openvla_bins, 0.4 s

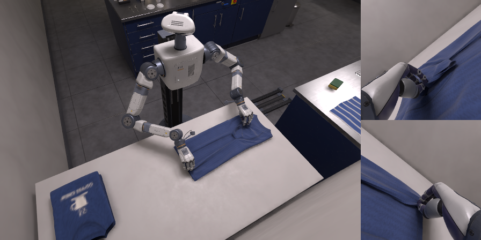R 69 290 1213, 19 83 52, 42 41 -81, 0, tips 13 48 121, 17 57 125, 3 56 125, -12 51 122, -28 53 109. L 460 24 1394, 18 84 51, -39 -42 82, 0, tips 17 -47 122, 29 -54 125, 3 -54 125, -13 -49 122, -28 -51 109. Base. Camera 1183, 0 -59 -81

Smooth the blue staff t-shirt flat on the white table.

127 127 129 135 126 130 0 125 105 141 128 142 134 128 136 131 128 133 128 128 133 128 127 127 130 135 124 129 0 124 152 140 129 116 133 128 119 131 128 123 128 128 123 128 128 128 128
